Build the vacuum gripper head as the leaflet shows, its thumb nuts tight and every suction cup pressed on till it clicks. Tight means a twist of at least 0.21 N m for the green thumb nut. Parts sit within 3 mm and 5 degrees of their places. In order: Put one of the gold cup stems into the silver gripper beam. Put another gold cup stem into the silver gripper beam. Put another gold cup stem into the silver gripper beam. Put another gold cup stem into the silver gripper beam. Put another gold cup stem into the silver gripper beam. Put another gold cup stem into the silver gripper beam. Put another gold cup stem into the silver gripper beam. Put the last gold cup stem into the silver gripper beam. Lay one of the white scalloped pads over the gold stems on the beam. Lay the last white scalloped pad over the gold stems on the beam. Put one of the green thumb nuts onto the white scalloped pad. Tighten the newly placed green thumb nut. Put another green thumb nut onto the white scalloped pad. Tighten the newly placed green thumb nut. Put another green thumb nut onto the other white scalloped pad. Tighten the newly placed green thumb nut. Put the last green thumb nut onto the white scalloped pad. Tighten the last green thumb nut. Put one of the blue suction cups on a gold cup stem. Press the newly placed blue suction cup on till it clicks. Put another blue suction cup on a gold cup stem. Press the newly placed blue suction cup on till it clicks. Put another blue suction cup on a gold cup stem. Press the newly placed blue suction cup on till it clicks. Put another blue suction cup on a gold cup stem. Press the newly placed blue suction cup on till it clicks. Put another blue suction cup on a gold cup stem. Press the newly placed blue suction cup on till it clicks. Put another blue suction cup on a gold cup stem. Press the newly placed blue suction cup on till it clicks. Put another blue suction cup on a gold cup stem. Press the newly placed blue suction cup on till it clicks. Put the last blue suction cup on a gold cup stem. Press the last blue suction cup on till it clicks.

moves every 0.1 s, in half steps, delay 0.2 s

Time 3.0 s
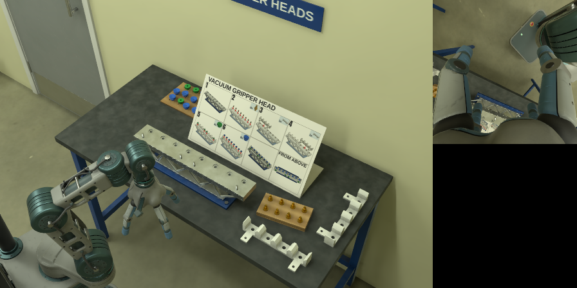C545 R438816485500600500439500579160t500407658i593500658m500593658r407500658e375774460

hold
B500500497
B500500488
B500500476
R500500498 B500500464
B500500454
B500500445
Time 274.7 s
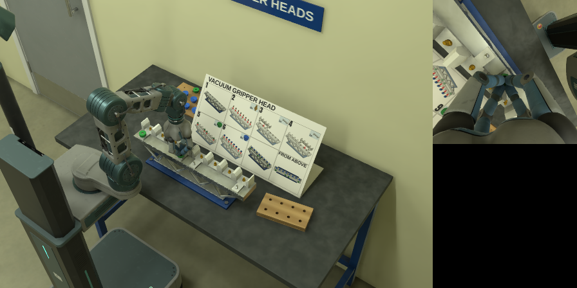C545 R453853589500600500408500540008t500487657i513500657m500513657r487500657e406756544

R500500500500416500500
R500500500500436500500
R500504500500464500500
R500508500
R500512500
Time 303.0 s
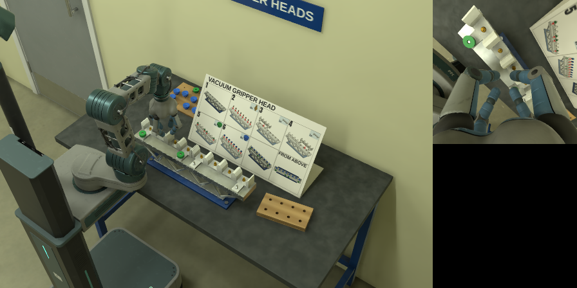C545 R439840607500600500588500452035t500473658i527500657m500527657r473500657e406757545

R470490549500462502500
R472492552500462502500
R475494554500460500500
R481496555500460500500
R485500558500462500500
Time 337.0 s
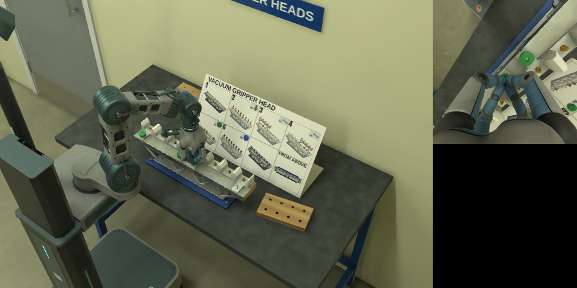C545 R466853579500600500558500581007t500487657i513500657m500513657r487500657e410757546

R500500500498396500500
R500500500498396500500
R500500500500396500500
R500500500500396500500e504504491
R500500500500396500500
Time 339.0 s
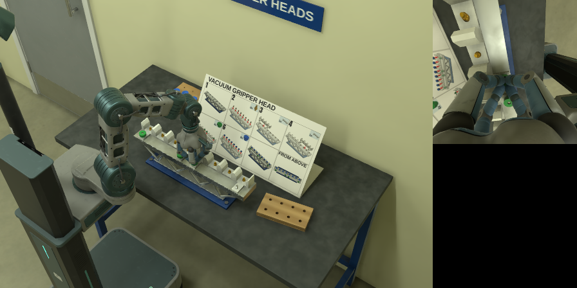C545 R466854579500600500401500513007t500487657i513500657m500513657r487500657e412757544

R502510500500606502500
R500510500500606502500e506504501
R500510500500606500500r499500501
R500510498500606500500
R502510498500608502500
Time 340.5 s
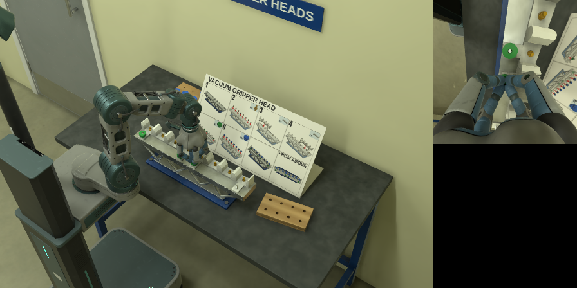C545 R466854580500600500598500519006t500487658i514500657m500512658r487500658e411757546

R498510498500606502500
R500510500500608502500t500498501
R500510500500608500500
R500510500500606500500m500501501r497500501e500500502
R500510500500606500500e502500502
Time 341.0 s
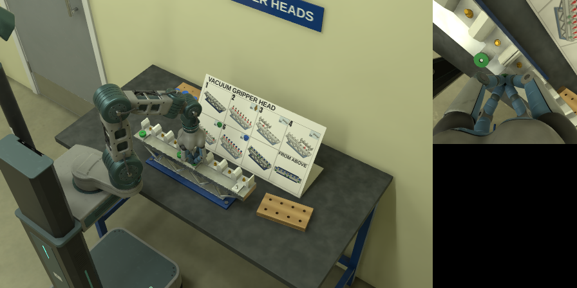C545 R466854579500600500573500431007t500488657i514500657m500513657r487500657e410756548

R500510498500606500500t500497501e501500506
R500510500498606500500e498500510
R500510500498606500500e498500510
R500510500500606500500
R500510498500596500500
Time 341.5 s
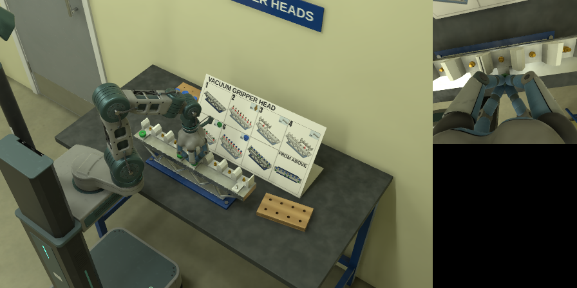C545 R466854579500600500488500401007t500487657i514500657m500513657r487500657e409756549

R500510498500578500500
R500510498500554500500
Ri499500500
R502510500498508502500
Ri499500501m500503502
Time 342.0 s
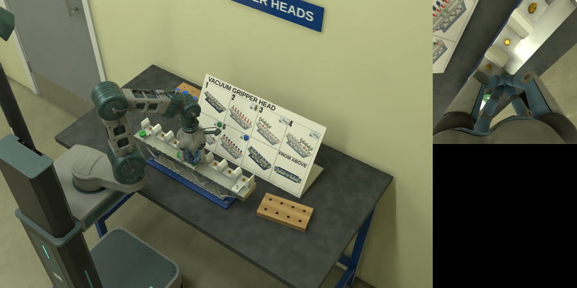C545 R466855579501600501429501430007t500487657i513500657m500512657r486500657e408757551

hold
R500508498r499500502
R500502498
R500496500500498500500r499500501
R500496500500478500500t500500501m500501500
R500498500500454500500t500502500m500499499r500500499
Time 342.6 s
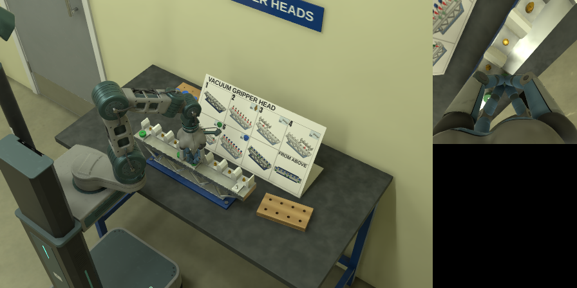C545 R466854579500600500428500430009t500486658i513500658m500513658r486500658e408757551

R500500500500426500500t500502499r501500499
R500500500500408500500m500499499
R500498500500398500500
R500498500500396500500e507500485
R502500500500396500500
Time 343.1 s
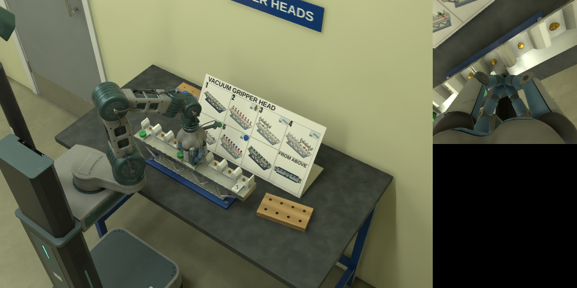C545 R466854579500600500469500405008t500487658i513500658m500514658r486500658e408757550

R500502500500396500500
R500500502500396500500
R500500502500396500500
R500500498500396500500
R500500498500396500500
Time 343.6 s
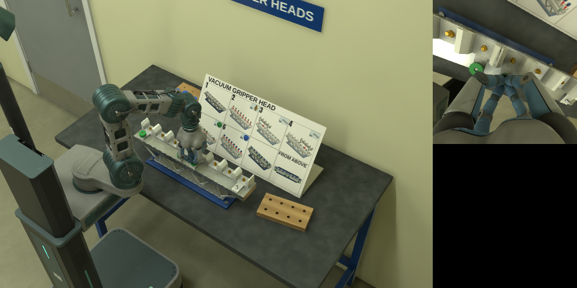C545 R466854579500600500559499419008t500487658i513500658m500513657r486500658e409757547

R500500500500396500500
R500500500500396502500
R500500500500396502500
R500500500500396500500
R500500500500396500500
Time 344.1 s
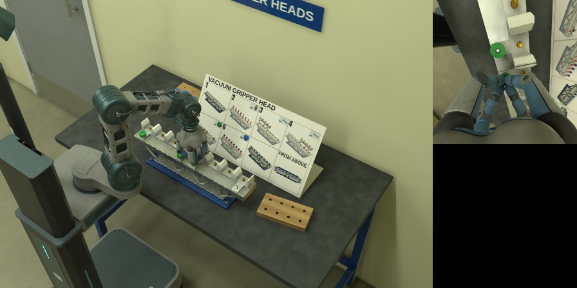C545 R466854579500600500600500501008t500487658i513500658m500513657r486500658e410757546

R500500500500396500500
R500502500500396500500
R500502500500398500500
R500500500498396500500
R500500500498396500500
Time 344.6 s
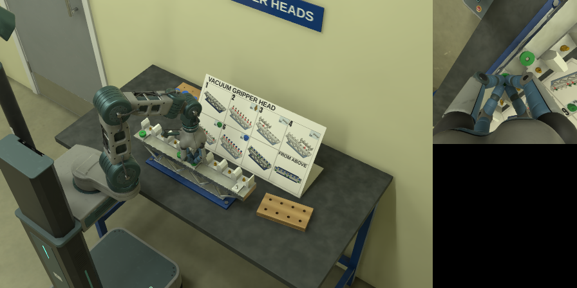C545 R466854579500600500558500581008t500487658i513500658m500513657r486500658e410757545

R500500500500396500500
R500500500500396500500
R500498502500396500500
R500498502500396500500
R498500500500396500500
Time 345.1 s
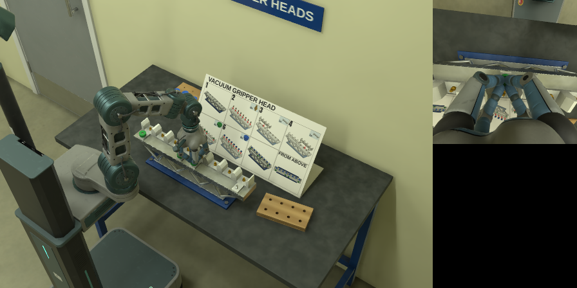C545 R466854579500600500468500595008t500487658i513500658m500513657r486500658e411757545

R498502498500396500500
R500500500500396500500
R502500500500400500500
R502500500500416498500e502504492
R500500500500436498500
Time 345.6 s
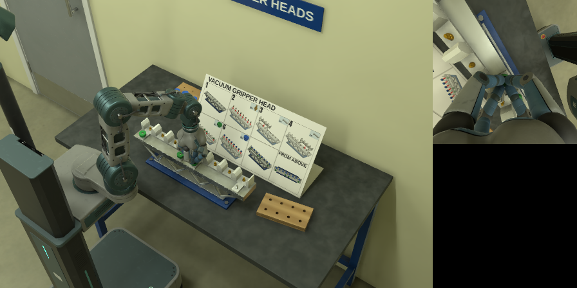C545 R466854579500600500405500530008t500487658i513500658m500513657r486500658e411757545

R498504500500464500500
R500508502
R500510500
R500512500500504500500i501500500r501500500
R500512500500524500500
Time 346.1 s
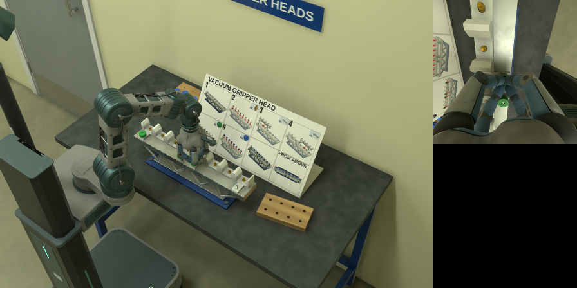C545 R466854579500600500402500482008t500487658i512500658m500513657r486500658e412758544

R500512500500548500500i501500500
R500512498500576500500r501500500
R500512498500596500500i501500500
R500512498500604502500
R500510498500606502500
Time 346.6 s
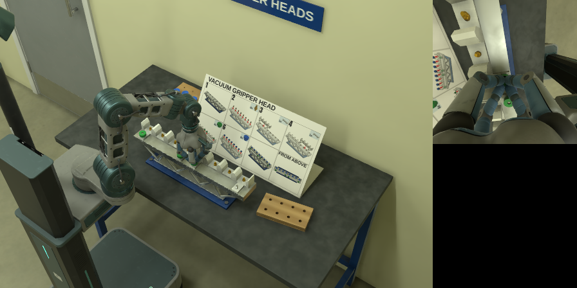C545 R466854579501600500401501513007t500487657i513500657m500513657r487500657e411757544

R500510498500606502500
R500510498500608500500
R500510498500608502500
R500510498500606502500m500499500e508502502
R500510498500606502500m500499501e506502499
